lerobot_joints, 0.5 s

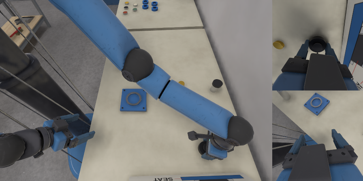R joints -29 -30 132 38 -78 -58, 237 24 128, 4 70 -71, 100 -5 0, 94. L joints 7 40 41 0 -81 14, 644 280 21, 0 0 -100, 34 -94 0, 58. Torso joints 762. Base. Camera 540 35 634, -40 39 -83, 76 64 -7
{"right_j1.pos": -29.1, "right_j2.pos": -29.9, "right_j3.pos": 132.5, "right_j4.pos": 37.6, "right_j5.pos": -77.6, "right_j6.pos": -57.9, "right_grip.pos": 100, "left_j1.pos": 6.5, "left_j2.pos": 39.8, "left_j3.pos": 41.1, "left_j4.pos": -0.1, "left_j5.pos": -80.9, "left_j6.pos": 13.6, "left_grip.pos": 61, "t1.pos": 761.9, "forward.pos": 0.0, "left.pos": 0.0, "turn_left.pos": 0.0}

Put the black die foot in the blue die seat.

{"right_j1.pos": -29.2, "right_j2.pos": -30.1, "right_j3.pos": 132.6, "right_j4.pos": 37.6, "right_j5.pos": -77.4, "right_j6.pos": -57.9, "right_grip.pos": 100, "left_j1.pos": 6.4, "left_j2.pos": 38.0, "left_j3.pos": 47.5, "left_j4.pos": -0.1, "left_j5.pos": -85.5, "left_j6.pos": 13.8, "left_grip.pos": 51, "t1.pos": 761.9, "forward.pos": 0.0, "left.pos": 0.0, "turn_left.pos": 0.0}
